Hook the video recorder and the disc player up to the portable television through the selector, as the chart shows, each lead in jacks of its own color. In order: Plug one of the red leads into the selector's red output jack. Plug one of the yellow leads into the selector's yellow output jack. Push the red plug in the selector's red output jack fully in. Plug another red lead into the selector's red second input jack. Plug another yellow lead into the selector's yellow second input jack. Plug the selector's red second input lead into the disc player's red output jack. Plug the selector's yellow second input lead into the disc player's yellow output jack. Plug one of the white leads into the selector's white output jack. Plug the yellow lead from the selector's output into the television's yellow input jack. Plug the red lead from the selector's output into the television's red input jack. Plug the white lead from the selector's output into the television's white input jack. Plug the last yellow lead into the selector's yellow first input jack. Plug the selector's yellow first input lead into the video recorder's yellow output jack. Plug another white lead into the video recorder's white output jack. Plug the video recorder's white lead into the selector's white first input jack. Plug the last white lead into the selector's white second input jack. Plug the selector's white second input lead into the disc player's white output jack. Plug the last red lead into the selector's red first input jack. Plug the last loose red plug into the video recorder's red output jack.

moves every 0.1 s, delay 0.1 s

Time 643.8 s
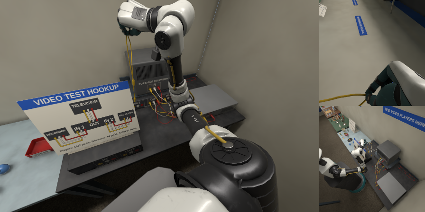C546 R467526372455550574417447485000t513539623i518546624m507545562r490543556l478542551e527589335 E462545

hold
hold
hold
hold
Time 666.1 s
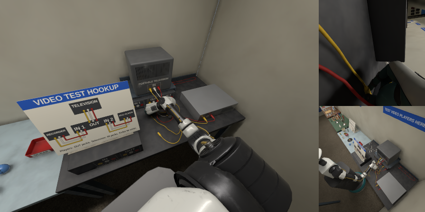C546 R479663389464574556414496450000t515538624i517559626m507544567r490540559l479540553e550621305 E462545

R494487500494500508500t501507498i501493498m500501498
R493489501494500508500r499502500l500501500
R492491501495501508500m500500501
R492493500495501508500l500500501
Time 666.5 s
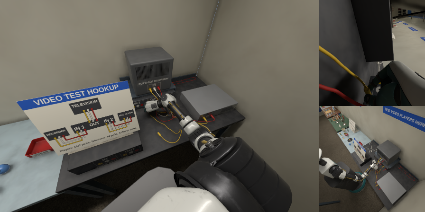C546 R476659389456574551414483451000t515537625i516559626m507545564r490542558l478541552e551619307 E462545

R491493500494501508500
R491493500494501509500
R490494500494501509500
R490495499495501508500
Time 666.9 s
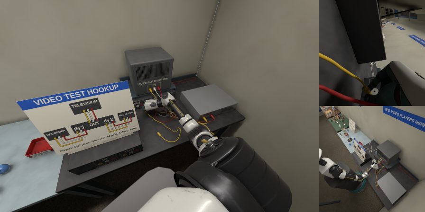C546 R472657390449573546416469455000t515537625i516559626m507544566r490542558l478541553e550618309 E462545

R489494499495501508500
R488495498495501509500
R487495498495501509500
R484497498495502508500
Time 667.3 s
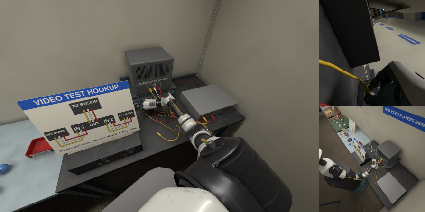C546 R468655389441569541420456458000t515537625i516559626m507544566r490542558l478541553e547617311 E462545

R482498497496502507500
R483499496497502506500
R485499496498502505500
R487499496498502504500
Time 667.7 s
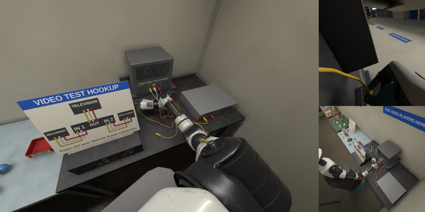C546 R461655389436566539424447463000t515537625i516559626m507544566r490542558l478541553e543618311 E462545

R490499496498501503500
R494499498499501502500
hold
hold
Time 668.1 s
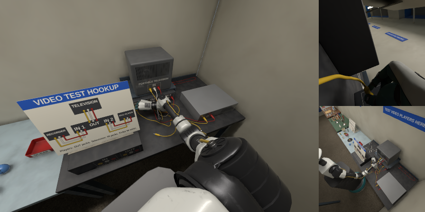C546 R457655388434564539425443466000t515537625i516559626m507544566r490542558l478541553e541619310 E462545

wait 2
R499498498
R497498497
R496499496
R495499496
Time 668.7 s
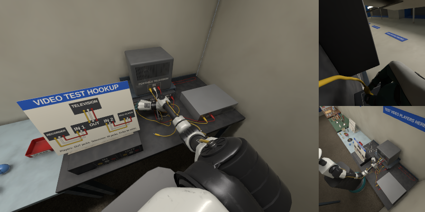C546 R456655388434564539425443466000t515537625i516559626m507544566r490542558l478541553e540619310 E462545

R496499497
hold
hold
hold
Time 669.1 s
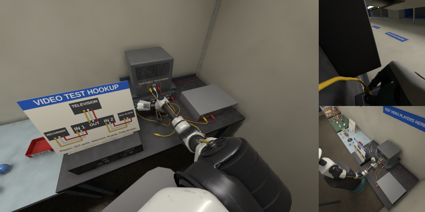C546 R456655387434564539425443466000t515537625i516559626m507544566r490542558l478541553e539619310 E462545

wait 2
R498498499
R497499500
R496499501
R498499502
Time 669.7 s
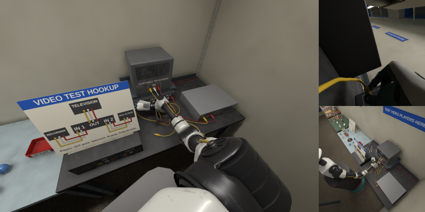C546 R455656388434564539425443466000t515537625i516559626m507544566r490542558l478541553e539619310 E462545

R498498502
R499497502
R498497501
R499498501
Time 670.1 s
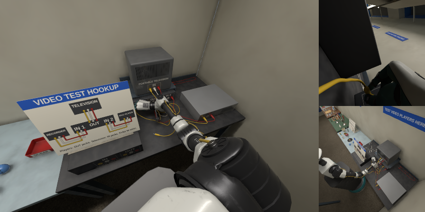C546 R454656389434564539425443466000t515537625i516559626m507544566r490542558l478541553e537619311 E462545

R499499501
R499498502t501508497i501491497r500500501
R500498499t501510497i501490497r501500500
Rm500500499r500500499l500500499
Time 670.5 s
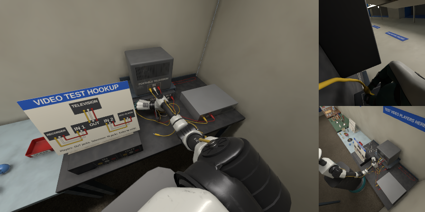C546 R454656390434564539425443466000t515537625i516558626m507544566r490542559l478541553e536618312 E462545

Ri501490497m500500498r500501498
Rl500501499
R499498498
hold
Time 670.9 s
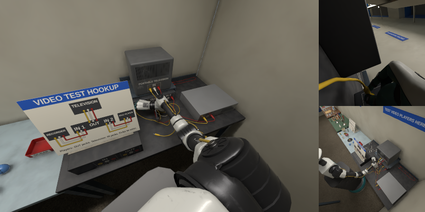C546 R454656389434564539425443466000t515537625i516558626m507544564r490543557l478541552e537618311 E462545

Rt501508498i501493498
Rt500502499i500498499
Rt500499500i500501500
Rt500497500i500503500
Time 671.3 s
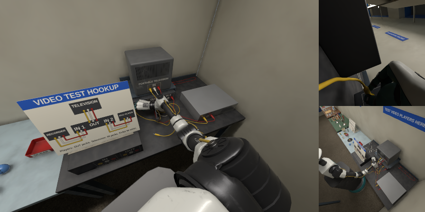C546 R454656389434564539425443466001t515536625i516559626m507544564r490543557l478542552e537618311 E462545

Rt500495500i499505500m500500501r500500501
Rt500493500i499506500m500499505r500499502l500500502
Rt500496500i499503500m500499504r500497504l501498505
Rr500499503l500499503
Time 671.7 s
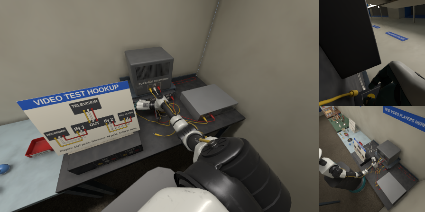C546 R454656389434564539425443466010t515530625i515564626m507544567r490542558l478542553e537618311 E462545

Rm500498504r500500502l501498504
Rr500500502
Rl501499503
R499499498502501500500m499501502r500500502
R498500497503503499500r500500502
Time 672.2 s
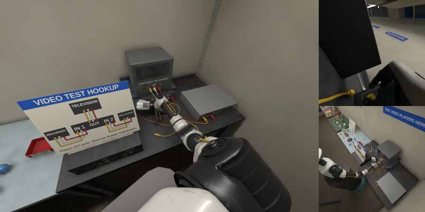C546 R454656389434564539425443466009t515529625i515565626m507541571r490541562l479539558e537618311 E462545

R498501496504503499500r500500502l500500501
R498500497503503499500m500501501r500500502
R499499498502502500500m500501501
R499499499501501500500m500501501r500499501
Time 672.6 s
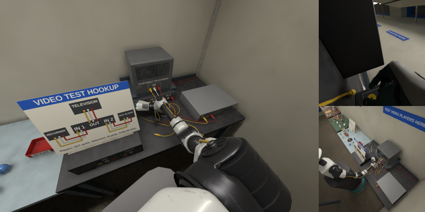C546 R454656389436563544423446466010t515529625i515565626m506542573r490541565l479539560e537620309 E462545

Rm500501501
hold
R500498498i500499499
R504497497500500499500t500499499i500501499
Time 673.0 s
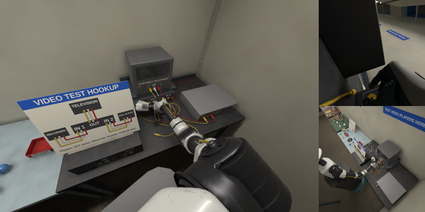C546 R453657389436562545423446466010t515529625i515565626m506543574r490540566l479539560e537620308 E462545

R510495496500499498500
R517492494501498496500
R521490491502497495500
R524489489503498492500
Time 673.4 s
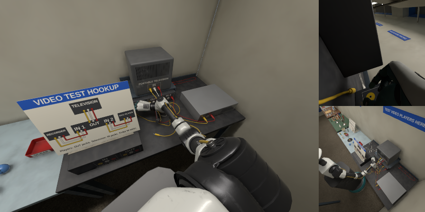C546 R457656388438564545422448465012t515528624i515565625m506544574r490540566l479539560e541621308 E462545

R525487487505500489500
R525485485506501486500
R524485484507501486500
R523485483508501486500
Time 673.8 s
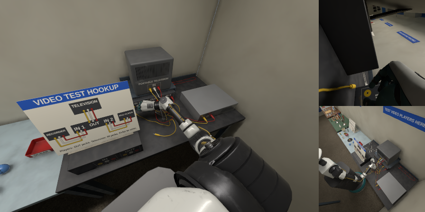C546 R467652383447570548416462462012t515528624i515565625m506544574r490540566l479539560e553621303 E462545

R523485482509501486500
R524485481509501487500
R524487480510501488500
R524489479511500490500
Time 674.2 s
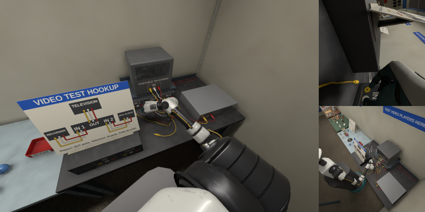C546 R477646377461572557410483460012t515528624i515565625m506544574r490540566l479539560e565619298 E462545

R524491478513499491500
R524492478513498492500
R523493477513498493500
R523493477513498493500
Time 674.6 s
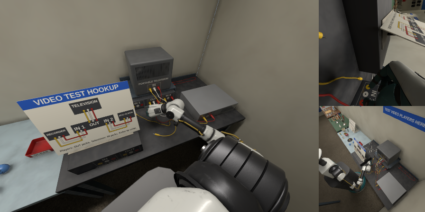C546 R488643370470566568409502458012t515528624i515565625m506544574r490540566l479539560e580612293 E462545

R524494477514498493500
R522494480512498494500
R518494485510499495500
R514494491509500496500
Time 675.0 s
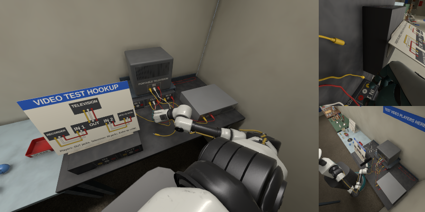C546 R498640361473556579411517457012t515528624i515565625m506544574r490540566l479539560e596596291 E462545

R510495496507501497500
R505497495505500498500e506467517
R501500493503498499500e502474515
R499502494501498499500e501486508
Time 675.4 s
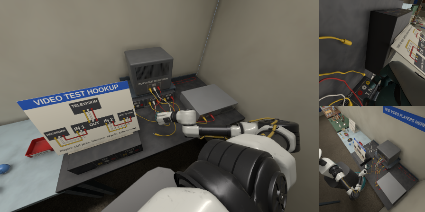C546 R502638359476549584412525460012t515528624i515565625m506544574r490540566l479539560e601580296 E462545

R499501498
hold
hold
hold
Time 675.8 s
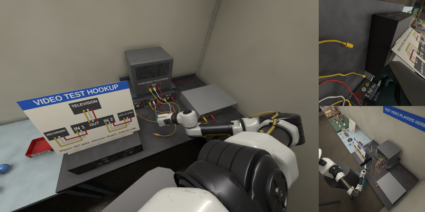C546 R503638357474549583413526458012t515528624i515565625m506544574r490540566l479539560e602577298 E462545

R499497506500502500500
R500494511500505501500
R500492516499507501500
R501492518498508501500e497504502
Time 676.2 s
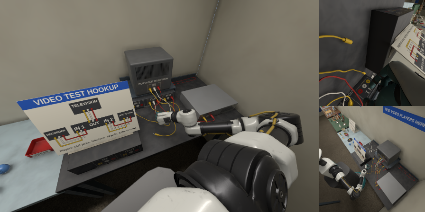C546 R503637360478549584411525462012t515528624i515565625m506544574r490540566l479539560e601577299 E462545

R500492519497508501500e497516495
R498496513495507500500e495528489
R495499506493504499500e494526492
R493501501492502499500
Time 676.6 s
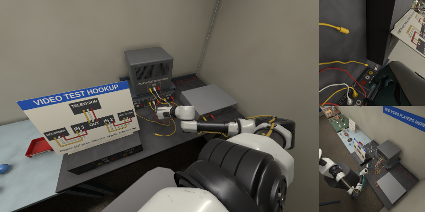C546 R504635366486553583408523469012t515528624i515565625m506544574r490540566l479539560e600582298 E462545

R493502499491500499500
R492504497491498498500
R493506497491496497500
R494508496490495497500
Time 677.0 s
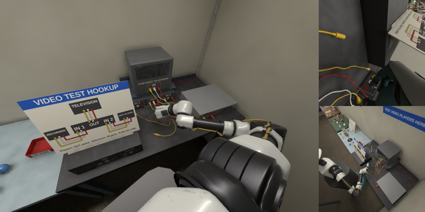C546 R501637366486563576408521466012t515528624i515565625m506544574r490540566l479539560e597589297 E462545

R497509498490494496500
R499510499489493496500
R500509500489491496500
R500507500489490496500
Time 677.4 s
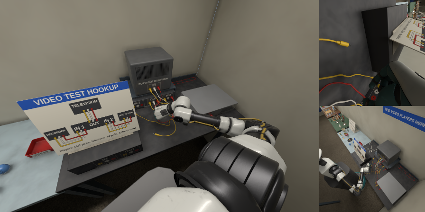C546 R501642364483574565413520455012t515528624i515565625m506544574r490540566l479539560e594591300 E462545

R500504499489488497500
R500503498490487498500
R502505500491486497500
R503509501492485496500
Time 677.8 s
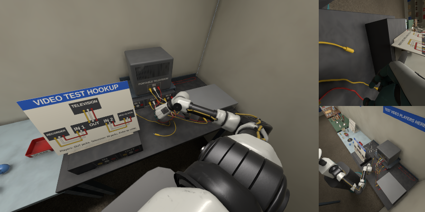C546 R501645364476583551422516439012t515528624i515565625m506544574r490540566l479539560e591592304 E462545

R503513501493484496500
R502514499494484496500
R499513496494485496500
R497510495495486497500
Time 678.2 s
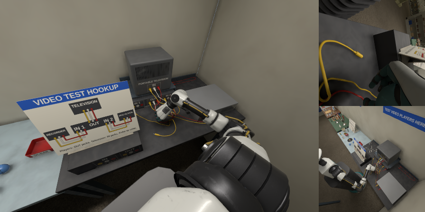C546 R502650363471588537438513422012t515528624i515565625m506544574r490540566l479539560e581602306 E462545

R496507495496489498500
R496503496497492499500
R497501497
hold
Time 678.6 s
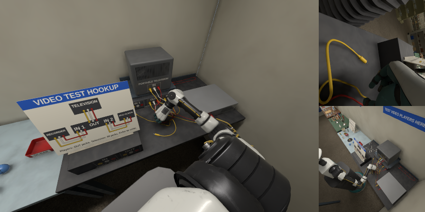C546 R501653361468590528451509414012t515528624i515565625m506544574r490540566l479539560e572609307 E462545

R500499499500500500500
R500498499
hold
R500499498500499500500t500501500i500499500
R501502497500498500500t501505499i501495499m500500499r500500499l500500499
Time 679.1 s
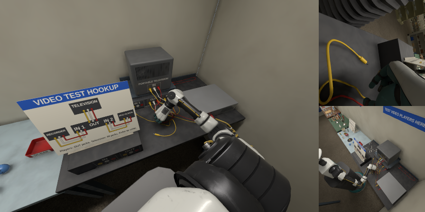C546 R501653361468590528451509413012t515528624i515565625m506544574r490540566l479539560e571609307 E462545

R504504497500497500500t500501500i500499500m500499500r500501500l501500500
R506506496500496500500t501505499i501496499m500500499r500500499l500500499
R507508496500496499500t500499501i499502501m500500501r500500501l500500501
R507510495500496499500t500503499i500497499m500500499r500500499l500500499
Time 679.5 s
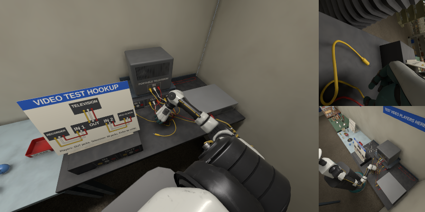C546 R502655360467590527454509412007t515531623i516562625m506543574r490540565l479539559e572609306 E462545

R506511496500497500500t500499501i500500501m500500501r500500501l500500501
R504510497t500503500i500497500m499500500r499500500l500500499
R502508498t500499501i500501501m500500501r500500501l500500501
R500506499
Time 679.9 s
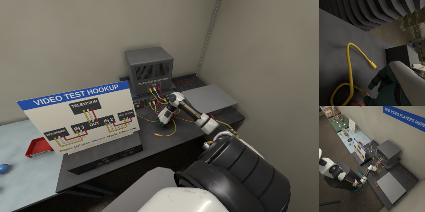C546 R505660359466591525458509410005t515532624i516561625m506543574r490540566l479539559e572610305 E462545

R499504499
hold
hold
hold
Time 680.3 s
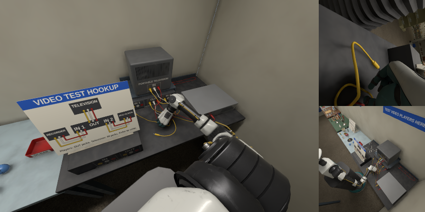C546 R505662359466591525458509410006t515532624i516562626m506543574r490540566l479539560e571611304 E462545

Rt500505500i500495500
hold
Rt500505500i500494500
Rt500504500i501494500
Rt500504500i501494500
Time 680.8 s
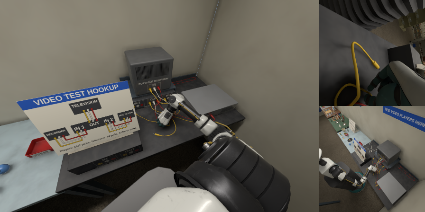C546 R505662359466591525458509410000t515536624i516557626m506543574r490540566l479539560e571611304 E462545

Rt500505500i501494499
Rt500506500i501493498
Rt500508499i501493498
Rt500506499i501496499
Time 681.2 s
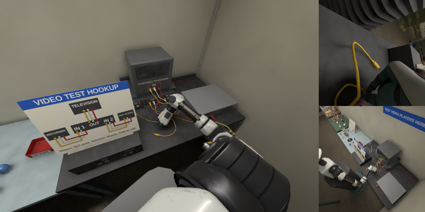C546 R505662359466591525458509410000t515539625i516554626m506543574r490540566l479539560e571611304 E462545

Rt501510496i502489496m500500499r500500499l500500499
Rt501516494i503482494m500500497r500500497l501500497
Rt501521491i503479491
Rm500500497r500500497l501500497
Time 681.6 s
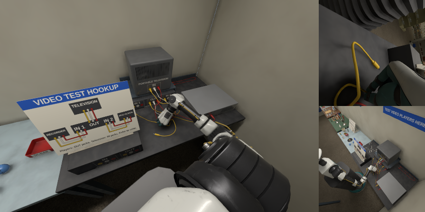C546 R505662359466591525458509410000t516539626i518552626m506543573r490540565l479539559e571611304 E462545

Rt500521492m500500497r500500497l501500497
Rm500500497r500500497
Rm500500497r500500497l500500498
R500498499m500500497r500500497l500500498
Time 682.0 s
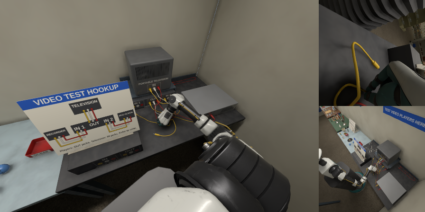C546 R505662359466591525458509410000t517540625i518553626m506543569r490540561l480539555e571611304 E462545

R501497496500500499500m500500497l500500498
R503496493499501499500m500500497r500501498l500501498
R506495490497503498500
R508494488496504498500m500501498l500501499
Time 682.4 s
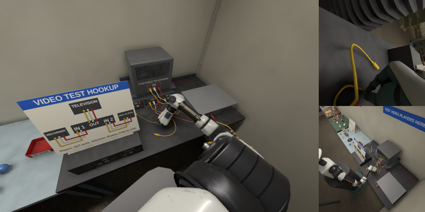C546 R506662358466591525458509410000t516540625i518553626m506544565r491540558l479539552e573611304 E462545

R507493487497503497500r499501499l500501499
R507493485497503497500m500501499
R506494485496504498500r499501499l500501499
R506494484496504498500r500502499
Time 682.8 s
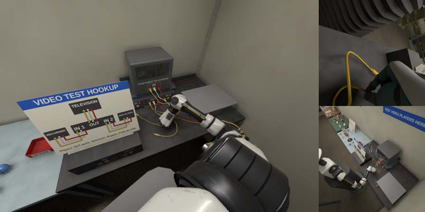C546 R509660353471593522454507412000t516540625i518553626m506545563r490541557l479541551e579606303 E462545

R505495484496504498500
R504495483497503497500
R503496482497503498500
R503497482497503498500
